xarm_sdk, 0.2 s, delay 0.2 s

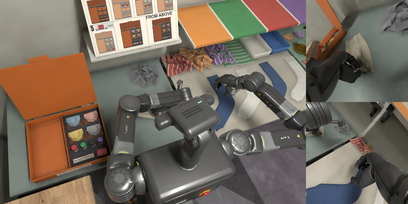R 345 -407 962, 0 1 -100, 97 25 1, 35, tips 15 22 124, 21 72 125, 4 72 125, -13 72 122, -28 74 109. L 408 -92 814, 2 5 -100, -37 -93 -5, 6, tips 16 -39 122, 21 -59 124, 4 -62 124, -12 -58 122, -28 -60 109. Base. Camera -114 215 1901, 46 -23 -86, -34 -94 7
right.set_servo_cartesian([344.6, -407.3, 961.9, 179.7, -0.2, 104.6])
right.set_gripper_position(309)
right.move_thumb(15.3, 21.9, 124.2)
right.move_index(20.9, 71.7, 125.3)
right.move_middle(3.9, 71.8, 124.9)
right.move_ring(-12.6, 72.1, 121.8)
right.move_little(-27.6, 74.2, 109.3)
left.set_servo_cartesian([408.0, -91.7, 814.1, -177.1, 0.0, -21.9])
left.set_gripper_position(55)
left.move_thumb(15.7, -39.0, 121.7)
left.move_index(20.7, -58.8, 124.2)
left.move_middle(4.0, -61.7, 124.4)
left.move_ring(-12.4, -58.2, 121.9)
left.move_little(-27.6, -60.1, 109.3)
base.move(0.0, 0.0, 0.0)

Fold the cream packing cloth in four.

right.set_servo_cartesian([344.7, -407.4, 961.8, 179.8, -0.3, 104.6])
right.move_thumb(15.4, 21.8, 124.2)
right.move_index(20.9, 71.8, 125.2)
right.move_middle(3.8, 72.1, 125.1)
right.move_ring(-12.6, 72.0, 121.9)
right.move_little(-27.6, 74.1, 109.3)
left.set_servo_cartesian([407.3, -92.2, 814.6, -177.2, 0.1, -21.9])
left.set_gripper_position(3)
left.move_thumb(15.7, -41.9, 121.5)
left.move_index(20.7, -55.9, 123.8)
left.move_middle(4.0, -58.5, 124.4)
left.move_ring(-12.4, -55.3, 121.9)
left.move_little(-27.6, -58.0, 109.3)
base.move(0.1, 0.0, 0.0)
